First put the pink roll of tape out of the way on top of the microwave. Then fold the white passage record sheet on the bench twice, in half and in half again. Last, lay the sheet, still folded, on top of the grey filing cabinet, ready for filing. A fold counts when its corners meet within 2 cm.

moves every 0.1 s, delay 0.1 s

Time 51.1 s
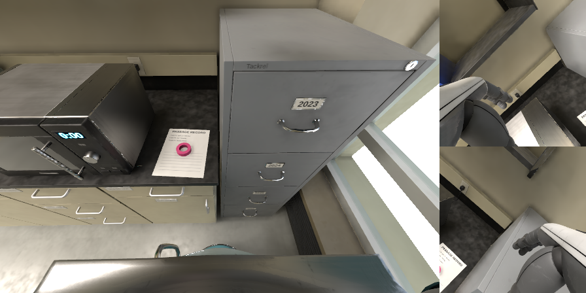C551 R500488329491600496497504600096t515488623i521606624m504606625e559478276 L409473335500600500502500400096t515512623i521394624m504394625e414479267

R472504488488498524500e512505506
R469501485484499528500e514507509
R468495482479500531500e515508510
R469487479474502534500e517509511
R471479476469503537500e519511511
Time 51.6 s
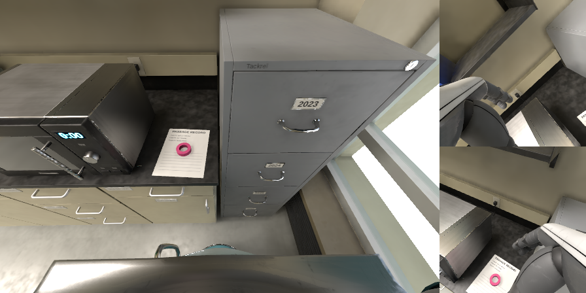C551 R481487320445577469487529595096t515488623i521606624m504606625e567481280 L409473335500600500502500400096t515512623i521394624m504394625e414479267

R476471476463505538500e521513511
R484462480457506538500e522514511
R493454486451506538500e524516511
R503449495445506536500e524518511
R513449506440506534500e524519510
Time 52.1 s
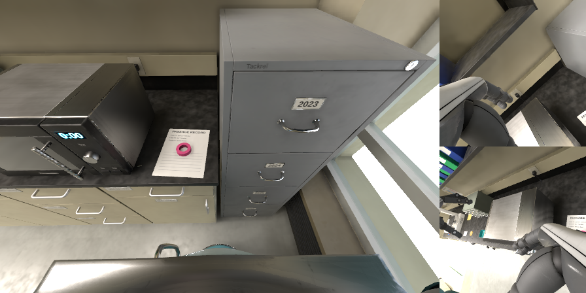C551 R471468309414502448463569563096t515488623i521606624m504606625e576487285 L409473335500600500502500400096t515512623i521394624m504394625e414479267

R523453519435505532500e525520509
R530461530432503530500e525520507
R533471534431501527500e524516502
R533484534431500524500e524512498
R531498534431499521500e523510495
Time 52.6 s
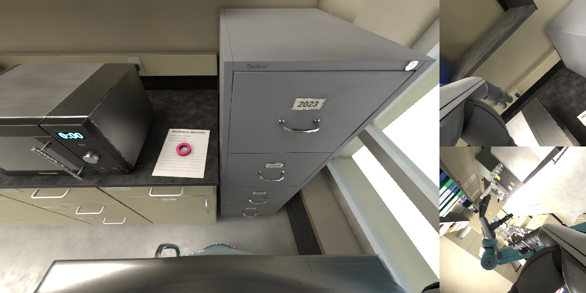C551 R485442324439423519422555471096t515488623i521606624m504606625e591497288 L409473335500600500502500400096t515512623i521394624m504394625e414479267

R529513534431498520500e522509494
R527527531432497518500
R523539526433497517500
R520547518436498515500e518509493
R517553508439499513500e518507490
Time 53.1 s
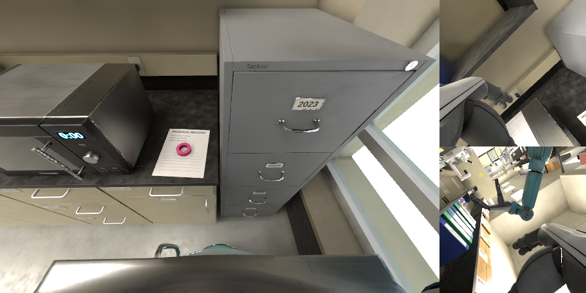C551 R500456343456480588419467452096t515488623i521606624m504606625e602502285 L409473335500600500502500400096t515512623i521394624m504394625e414479267

R515555500443500512500e517506490
R512555493446501510500
R510553487450501507500
R509549482456502505500
R509543479461503504500
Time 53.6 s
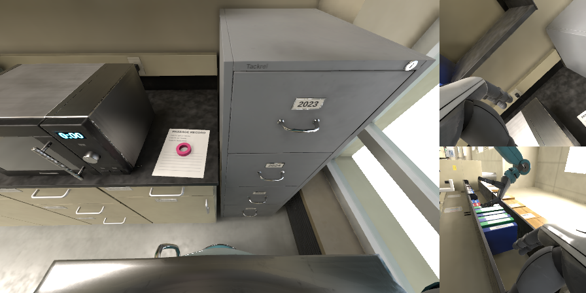C551 R507488340454556569429430509096t515488623i521606624m504606625e610506280 L409473335500600500502500400096t515512623i521394624m504394625e414479267

R508537479466503503500
R506530480472502501500
R505524483478502500500
R504517487483502500500
R503511492489501500500
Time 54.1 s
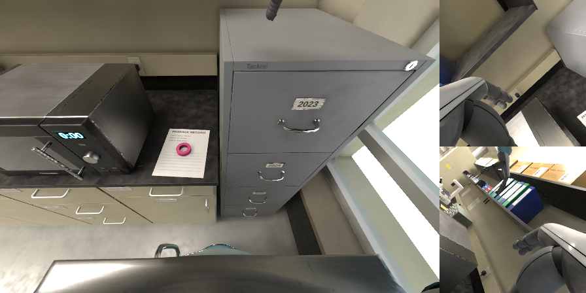C551 R511506328454582534433443547096t515488623i521606624m504606625e613509278 L409473335500600500502500400096t515512623i521394624m504394625e414479267

R502505496495500500500
hold
hold
hold
Rt505503501i500503499
Rt534524502i501513494m500508499
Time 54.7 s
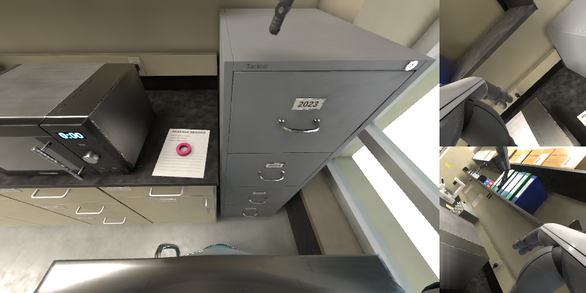C551 R512508326454584528433446551096t516488623i521606624m504606625e614509278 L409473335500600500502500400096t515512623i521394624m504394625e414479267

Rt557554489i503522488m500520496
Rt554581469i505532477m500539484
Rt518590453i505526479m500537480
Rt487570460m500521486
Ri501507493m500509491
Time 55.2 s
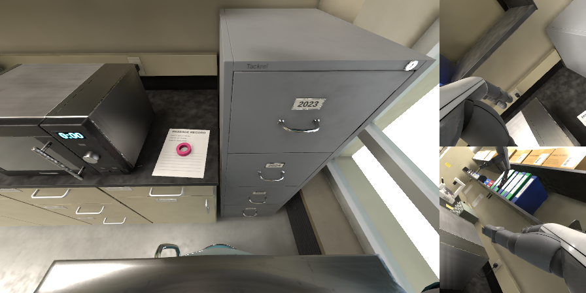C551 R512508326454584528433446551040t573588584i526638603m504648608e614509278 L409473335500600500502500400096t515512623i521394624m504394625e414479267

Rt490512492i499499500m500502498
Rt495496505i493478517m500480514
Rt493480512i490445527m500431519
Rt482466512i493421521m501400488
Rt471456503i497430508m502417458
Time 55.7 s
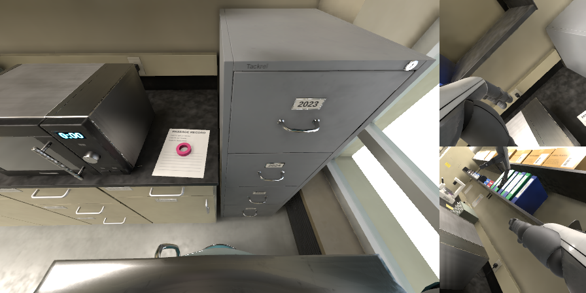C551 R512508326454584528433446551000t552585587i517592627m504585624e614509278 L409473335500600500502500400096t515512623i521394624m504394625e414479267

Rt470462495m502458454
Rt478474493i500486498m501490475
Rt490488495i500498500
Rt495497496i500497499m500500495
R499502499t498498498i500497499m500500496 L500502500
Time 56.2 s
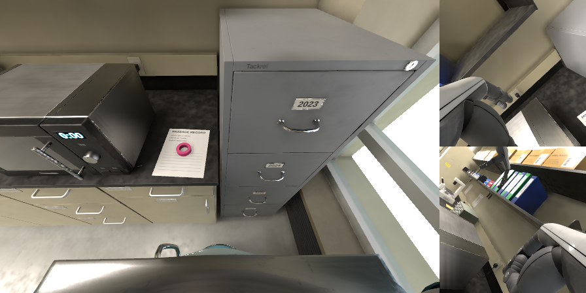C551 R512508326454584528433446551000t523546582i517553626m506543578e614509278 L409473335500600500502500400096t515512623i521394624m504394625e414479267

R496506498499501499500t498498499i500496499 L502507499
R492513496498501497500 L504517498t500499500i500501500m500501500
R487522493498501495500 L506528497e460514482
R482531491497501494500 L509539496t500497501i500502501e456522485
R477538489496502493500 L513548496t500499500i500501500m500501500e456530491
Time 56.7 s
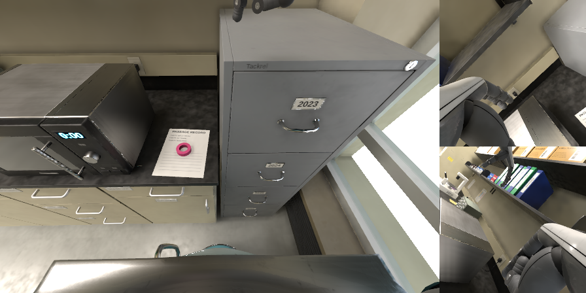C551 R507517324459588526431452554000t521544581i517548625m506543575e611507280 L411484334500600500502500400096t515511623i521396624m504395625e398484260

R475542488495502492500 L515552495t500499501i500501501m500502500e461533494
R475544487495502491500 L515554494e467533497
R477546488495502491500 L515554494t500499501i500501501m500503500e473532498
R480547489496502492500 L515554494m500502500e478528497
R483549490496502493500 L515554495t500496501i500503501m500501500e482524496
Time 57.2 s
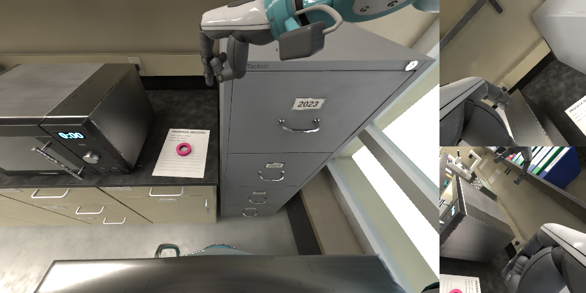C551 R495541317474595520427468560000t521544581i517548625m506543575e599504288 L419512331500600500502500400096t515509624i521398625m504398625e382501257

R486550490498501495500 L515554495t500491502i500505501m500502500e485522496
R489551492 L514554495t500498500i500501499m500502500e488521497
R493553493502499502500 L514554495t500493501i500501500m500503500e490519498
R497553494503498504500 L516553497t500503499i500494498
R500553494504497505500 L517553499t500501500i500496498
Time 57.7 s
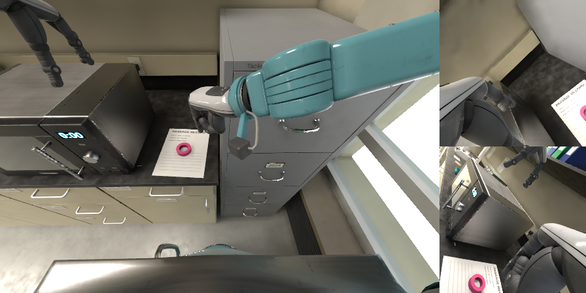C551 R490566313477595519426470561000t521544581i517548625m506543575e592512297 L426538329500600500502500400086t515503625i521405627m504400625e376510256

R502553495504498505500e504552511 L517554501t500502499i500496498m500502500e497509504
R503553495503498504500 L517553504e502508512
R505552495504498504500 L519551507
R507552495504498505500 L520550511
R510553495504497506500 L522549515t500499500i500492498m500501500
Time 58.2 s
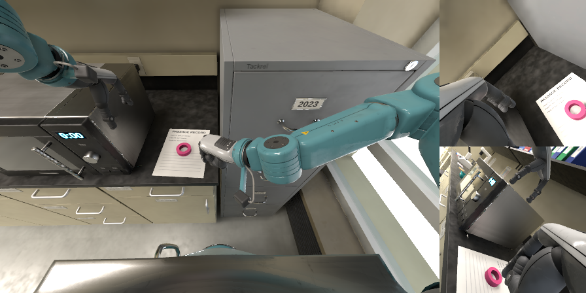C551 R491594310468592524427460555000t521544581i517548625m506543575e594539302 L436566331500600500502500400086t515504625i521405627m504402625e376516262

R512552494504497506500e520551479 L522547519t500491501i500497499m500504500
R516550492505496506500e522545473 L523545523t499500500i500497498m500501500
R519548490505496506500e525542466 L523543527t500501500m500499500
R520544491504496506500e524538463 L524541530i500501499m500498500
R519537492504496506500e520529466 L524540531
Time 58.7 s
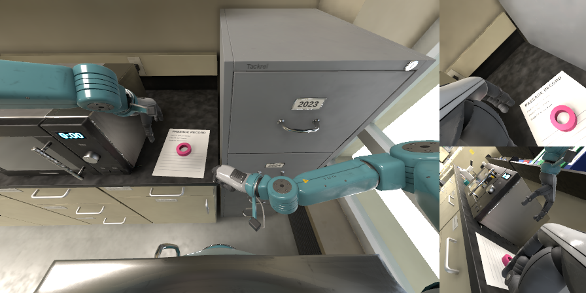C551 R499620306457586528429449548000t521544581i517548625m506543575e605566289 L448591343500600499502499400085t515502625i521402625m504403625e386520280

R515528494503497504500e514521473 L522537529
R509518496502498502500e508514481 L519531525
R504510498e504507490 L515523519
Re501503496 L509515513
R500500500500500501500 L504508508
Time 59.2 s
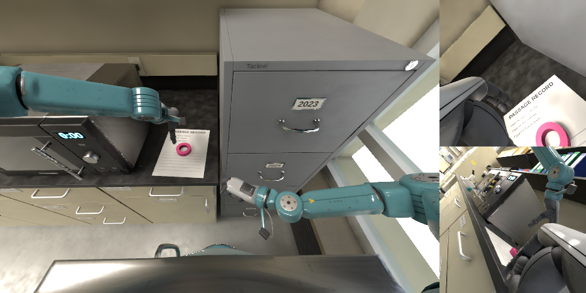C551 R504631304452582530430443543000t521544581i517548625m506543575e611577277 L458607355500600499501499400085t515503625i521403625m504403625e400529294

L501503503
R500500500 L501500501
hold
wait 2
L499504500
L499509500
